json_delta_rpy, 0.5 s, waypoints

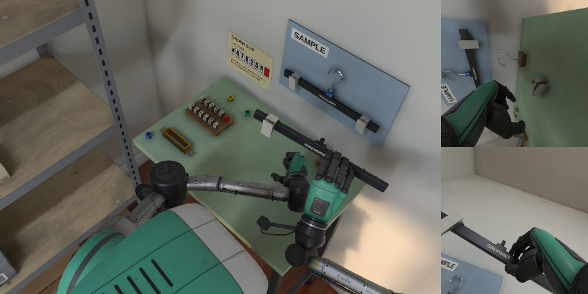R 508 -116 357, 100 9 3, -3 -6 100, 18, tips 16 24 125, 20 58 125, 4 57 125, -13 57 121, -27 54 109. L 617 16 84, 27 71 -65, -94 35 -1, 29, tips 15 -16 124, 15 -77 126, 6 -43 74, -10 -40 66, -21 -40 59. Base. Camera -115 -176 1144, 54 29 -79, 48 -88 0

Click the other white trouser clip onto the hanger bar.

{"right": {"position": {"x": -0.3, "y": 0.4, "z": 0.3}, "rotation": {"roll": 0.0, "pitch": 0.0, "yaw": 0.1}, "grip": 0.02, "thumb": {"thumb_x": -0.4, "thumb_y": 27.9, "thumb_z": -9.0}, "index": {"index_x": -0.2, "index_y": -13.9, "index_z": -5.4}, "middle": {"middle_x": 0.3, "middle_y": -8.5, "middle_z": -3.4}, "ring": {"ring_x": 0.5, "ring_y": -2.3, "ring_z": -0.7}, "little": {"little_x": 0.1, "little_y": 0.0, "little_z": 0.0}}, "left": {"position": {"x": 9.5, "y": -57.8, "z": -30.8}, "rotation": {"roll": 5.8, "pitch": -1.3, "yaw": -0.8}, "thumb": {"thumb_x": 0.0, "thumb_y": 0.2, "thumb_z": 0.0}, "index": {"index_x": 0.0, "index_y": 0.2, "index_z": 0.0}, "middle": {"middle_x": 0.0, "middle_y": 0.0, "middle_z": 0.1}, "ring": {"ring_x": -0.1, "ring_y": -0.2, "ring_z": 0.4}, "little": {"little_x": 0.3, "little_y": 0.0, "little_z": 0.1}}, "base": {"forward": 0.1, "left": -0.1, "turn_left": 0.0}}
